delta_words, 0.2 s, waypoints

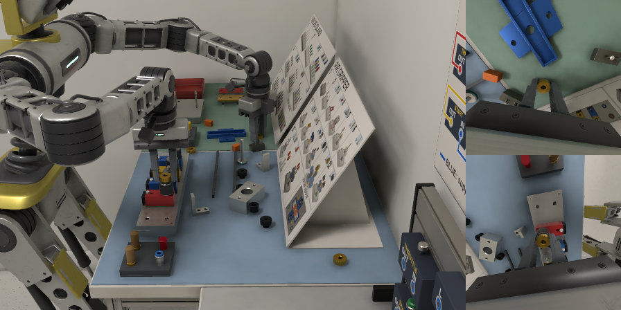R -161 574 1023, 0 100 0, -100 0 -4, 25. L 53 662 1395, 0 100 0, 66 0 75, 25. Base. Camera 676, -1 46 89, 100 3 0

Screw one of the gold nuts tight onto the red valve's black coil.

R up 1 cw 3 open 15 L right 0 close 13 B500500500
